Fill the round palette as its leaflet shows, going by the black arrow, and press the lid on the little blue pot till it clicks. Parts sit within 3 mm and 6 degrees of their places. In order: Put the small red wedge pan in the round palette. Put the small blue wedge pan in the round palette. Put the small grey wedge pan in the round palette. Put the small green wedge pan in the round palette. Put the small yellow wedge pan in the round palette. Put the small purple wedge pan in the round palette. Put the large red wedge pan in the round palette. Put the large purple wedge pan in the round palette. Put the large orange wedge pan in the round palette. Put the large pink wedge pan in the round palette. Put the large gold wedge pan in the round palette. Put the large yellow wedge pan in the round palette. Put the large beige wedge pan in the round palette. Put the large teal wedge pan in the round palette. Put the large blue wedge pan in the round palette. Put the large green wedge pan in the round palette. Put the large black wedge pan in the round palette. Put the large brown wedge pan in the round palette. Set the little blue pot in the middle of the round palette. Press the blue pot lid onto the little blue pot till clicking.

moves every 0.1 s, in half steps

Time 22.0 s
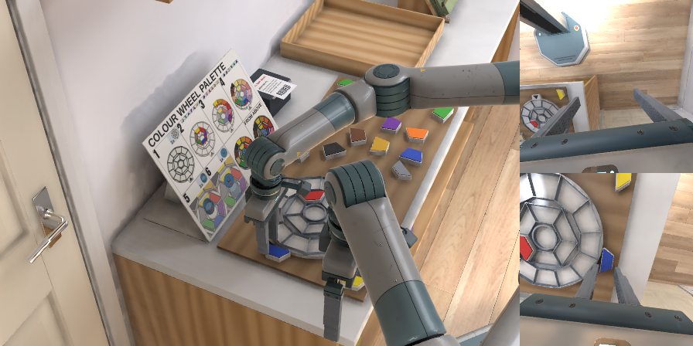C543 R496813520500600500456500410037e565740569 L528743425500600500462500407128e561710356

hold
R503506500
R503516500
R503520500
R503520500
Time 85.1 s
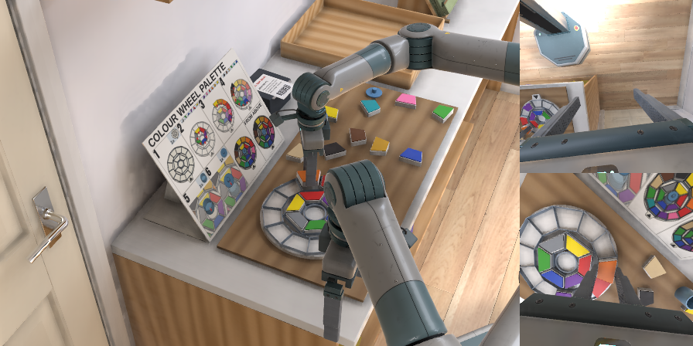C543 R523811574500600500494500600041e592747622 L528743425500600500462500407128e562711356

R507520501
R506524500
R504520501
R504512501
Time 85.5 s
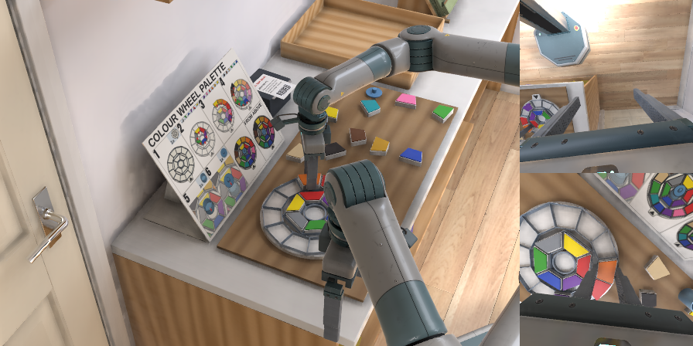C543 R523814574500600500494500600041e593749622 L528743425500600500462500407128e562711356

hold
hold
hold
hold
R503500500500500500515
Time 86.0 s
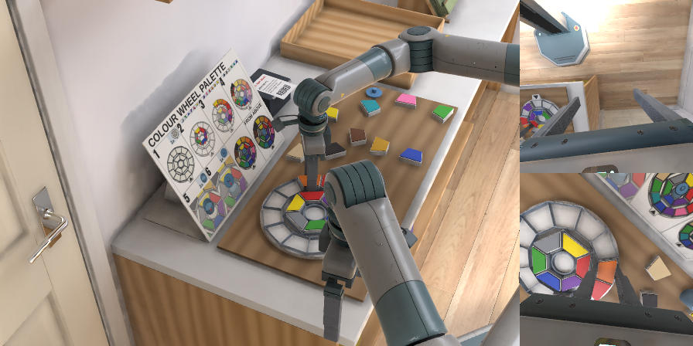C543 R523815574500600500494500600042e593749623 L528743425500600500462500407128e562711356

R503500500500500500507
hold
R502498501
R502490501
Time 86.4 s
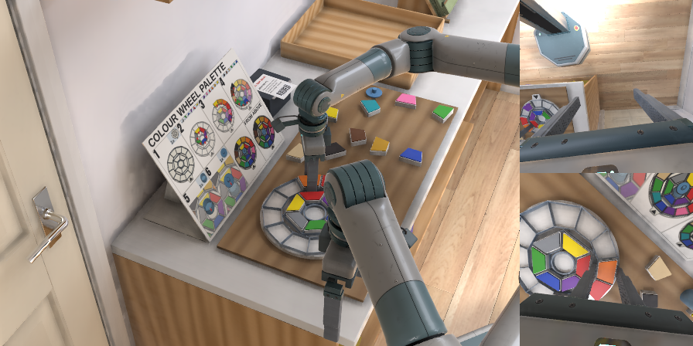C543 R523815573500600500494500600048e593749622 L528743425500600500462500407128e562711356

R503474503
R505458504
R506446505
R519448518500504500500
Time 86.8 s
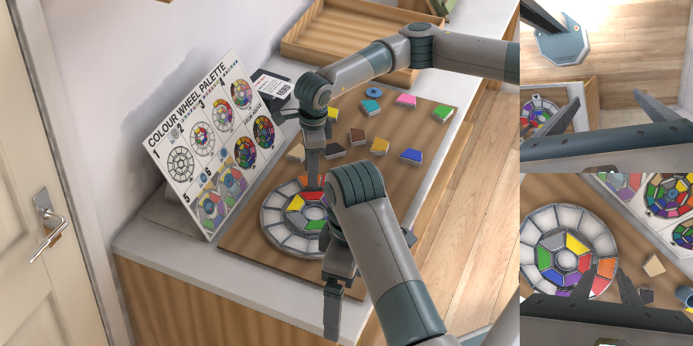C543 R524810574500600500494500600048e593747623 L528743425500600500462500407128e562711356

R535460540500506500500
R560476571500510500509
R585488600500514500500
R605494624500518500500
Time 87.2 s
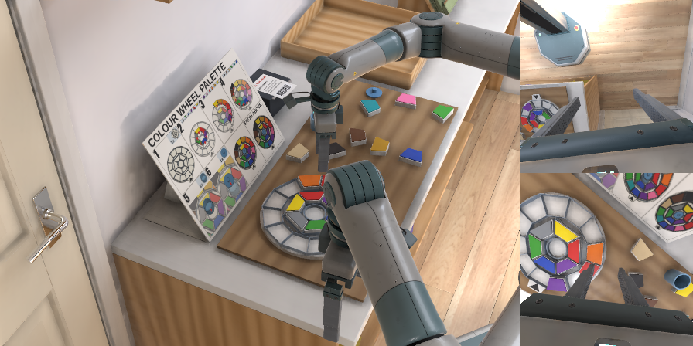C543 R533805585500600500500500600057e601744631 L528743425500600500462500407128e562711356

R617498637498520499500
R623500645498520499500
R628500646498520499500
R629500648500520500500
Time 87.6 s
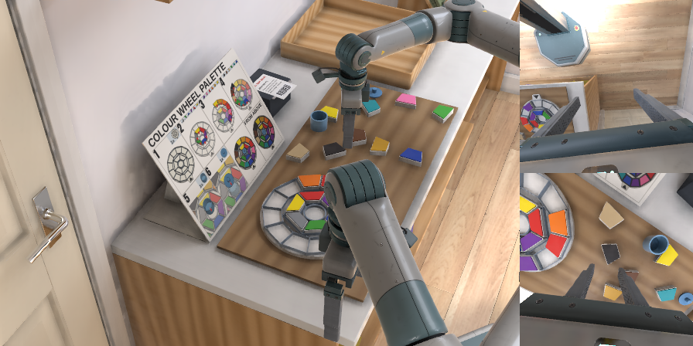C543 R551806607499600500510500599057e623744647 L528743425500600500462500407128e562711356

R631500649500522500500
R632500647501522498500
R635500644500522497500
R633500643501520498500e659468532
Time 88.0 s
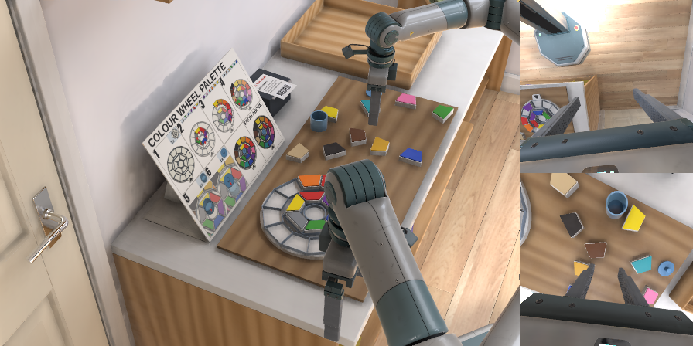C543 R572806630500600500522500598057e650741656 L528743425500600500462500407128e562711356

R632500647500520500500e657462522
R626506642500520500500
R618514630500518500500
R599524606501516498500
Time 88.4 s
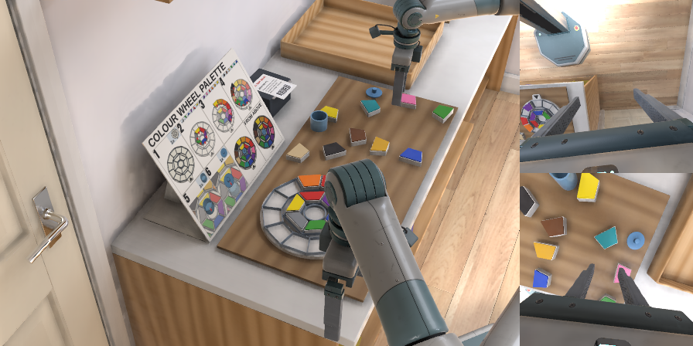C543 R591807652499600499532501595057e674736659 L528743426500600500462500407128e561711356

R572532579501512498500
R546532551
R524524528
R511516512
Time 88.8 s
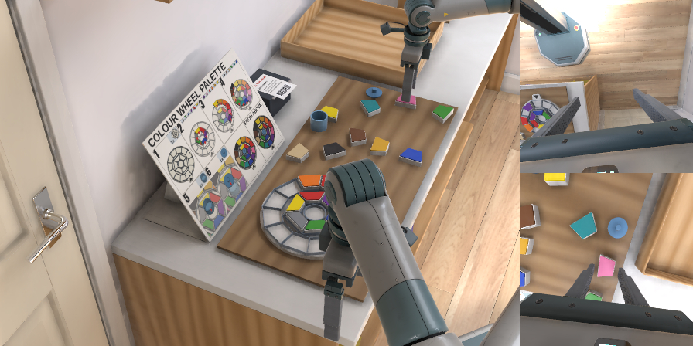C543 R598812660500600500536500593057e682735658 L528743426500600500462500407128e561711356

hold
hold
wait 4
R500498497
hold
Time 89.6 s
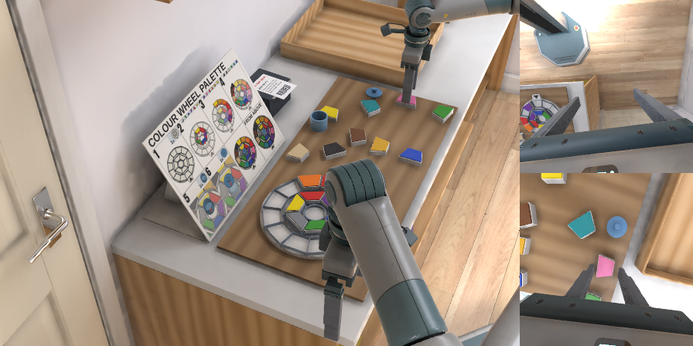C543 R598813660500600500536500593057e683735658 L528743426500600500462500407128e561711356

hold
hold
R498510499
R497520497
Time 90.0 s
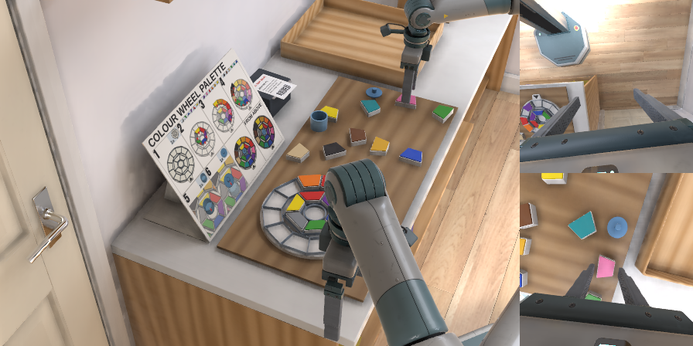C543 R598814660500600500536500593057e682735658 L528743426500600500462500407128e561711356

R497528497
R500526497
R501518498
R503510500500500500475
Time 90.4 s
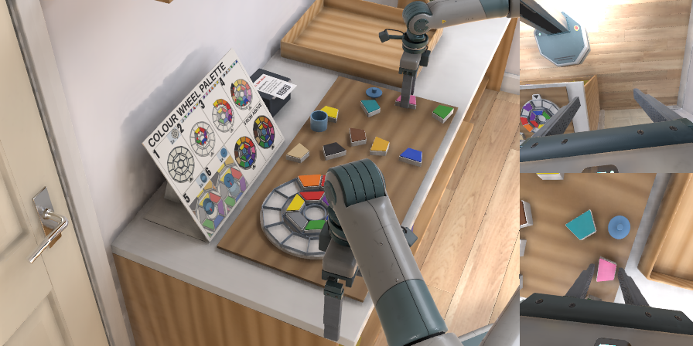C543 R597818660500600500536500593057e681736658 L528743426500600500462500407128e561711356

R503504500
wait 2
R503498500
R501486498
R501472496
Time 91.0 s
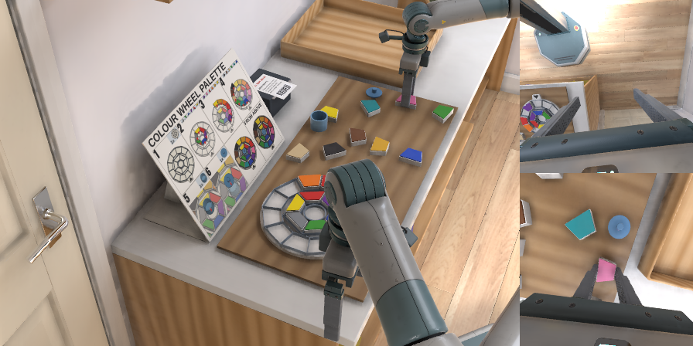C543 R598818660500600500536500593041e681736658 L528743426500600500462500407128e561711356

R495452488502492501500
R489442473500480500500
R471444442500456500500
R452454408500432500500
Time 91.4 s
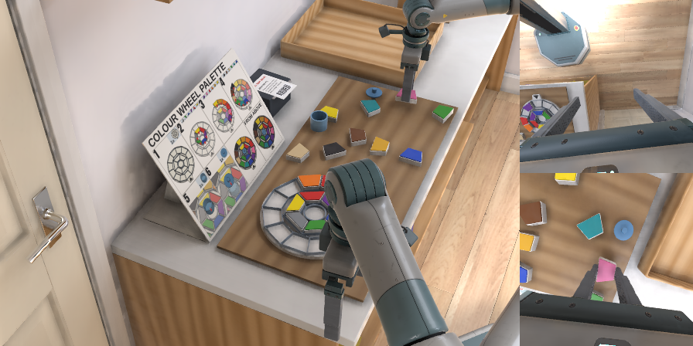C543 R596810656500600500527500596041e681735659 L528743426500600500462500407128e561711356

R434470374500408500500e417510503
R423482352500392500500
R420490337500382500500
R418494330498378499500
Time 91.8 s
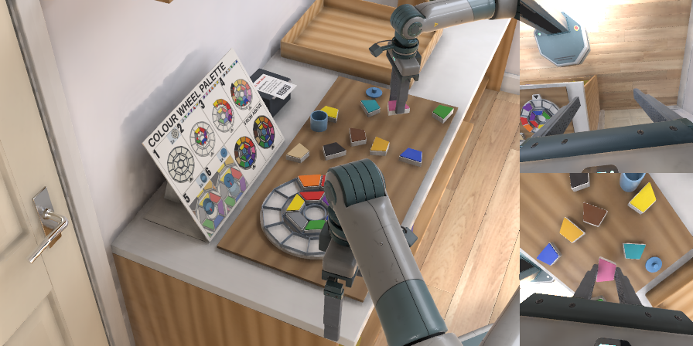C543 R584807636500600501474499597041e666737659 L528743426500600500462500407128e561711356

R417496331498378499500
R413498333498378499500
R413498333499376502500e339520456
R413498333499376502500
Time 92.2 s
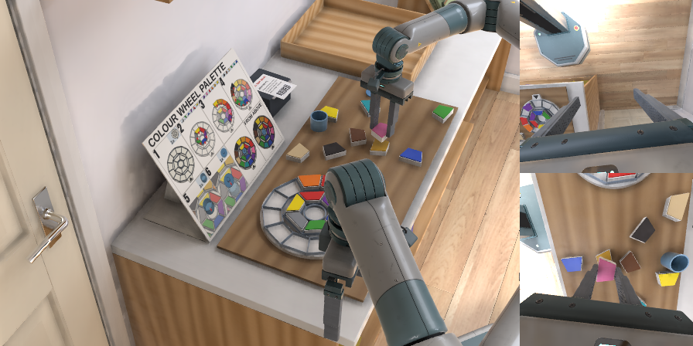C543 R573807613501600500425500566041e642742654 L528743425500600500462500407128e561711356

R416498333499376502500
R416498333499378502500
R416498333499380502500
R419498338499384502500
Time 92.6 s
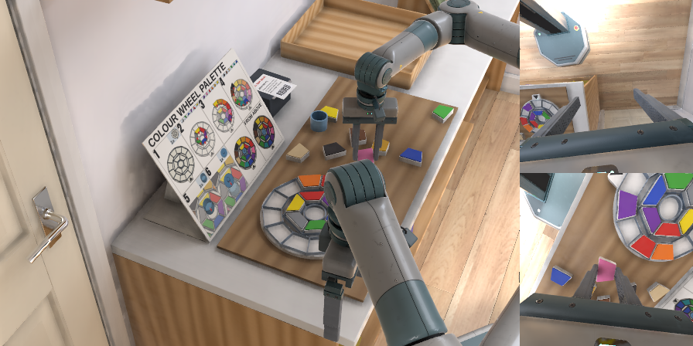C543 R557807584500600500400500497041e617744643 L528743425500600500462500407128e561711356

R431498358499398502500
R445502388500418500500
R465512426499444502500
R482520459499468502500
